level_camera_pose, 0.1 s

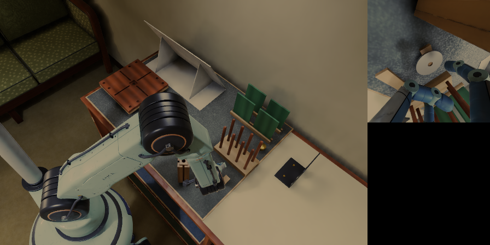R 102 998 442, 8 85 52, 13 -53 84, 56, tips 0 28 102, 34 20 148, -34 20 148. Base. Camera 1876, 0 83 56, 100 0 0
R526750360508585552513447584056t500500500i500500500m500500500 B500500500

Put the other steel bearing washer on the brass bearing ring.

R524753361510585551515448584056
